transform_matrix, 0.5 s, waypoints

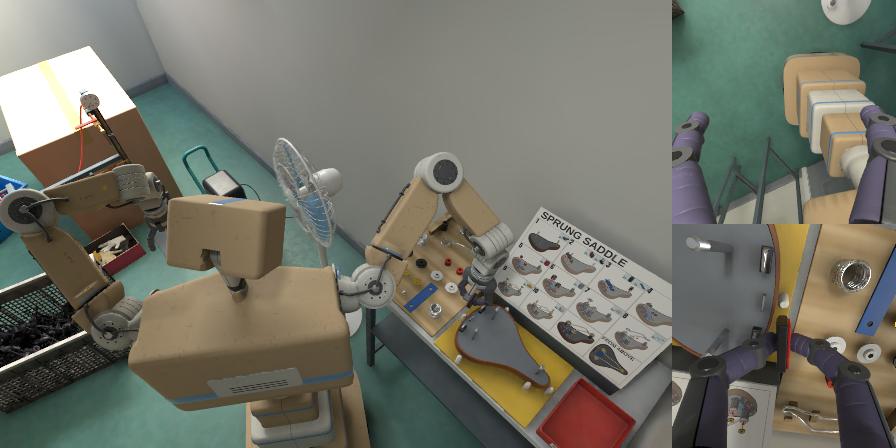R 95 -589 127, 0 0 -100, 74 67 0, 5, tips 0 -11 145, 0 10 146. L 331 238 288, 0 0 -100, 0 -100 0, 126, tips 0 75 146, 0 -74 147. Base. Camera -432 -192 1203, 63 -3 -77, -13 -99 -7
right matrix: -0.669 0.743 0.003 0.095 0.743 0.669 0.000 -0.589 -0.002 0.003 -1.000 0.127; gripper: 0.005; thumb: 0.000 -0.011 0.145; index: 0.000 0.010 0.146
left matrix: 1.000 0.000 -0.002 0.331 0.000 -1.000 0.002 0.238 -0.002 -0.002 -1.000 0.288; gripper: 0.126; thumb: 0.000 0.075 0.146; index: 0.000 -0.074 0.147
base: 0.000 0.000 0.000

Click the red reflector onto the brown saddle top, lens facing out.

right matrix: -0.533 0.846 0.000 0.067 0.846 0.533 -0.006 -0.592 -0.005 -0.004 -1.000 0.103; gripper: 0.000; thumb: 0.000 0.003 0.138; index: 0.000 -0.012 0.135
left matrix: 1.000 0.000 -0.001 0.331 0.000 -1.000 0.001 0.238 -0.001 -0.001 -1.000 0.288
